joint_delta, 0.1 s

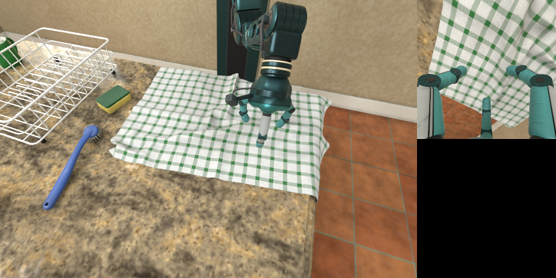R joints -27 45 79 -14 -87 -163, 596 236 65, 0 -1 -100, -99 -11 0, 84, tips 0 -50 152, 44 25 153, -43 25 153. Torso joints 675. Camera 988 247 498, -57 -24 -79, -34 94 -4

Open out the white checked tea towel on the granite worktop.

R501498501501502503501i500500500m500500500
